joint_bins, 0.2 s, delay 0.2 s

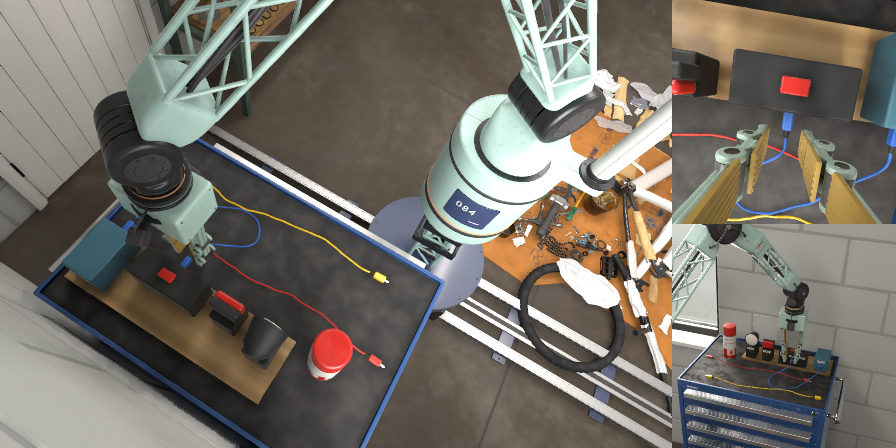R joints 37 36 99 0 45 -37, 660 -466 1045, 1 0 -100, 1 -100 0, 38. Torso joints 155. Camera 832 -154 1825, -42 -12 -90, -49 86 12

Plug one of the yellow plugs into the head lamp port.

121 117 150 128 117 91 55 128
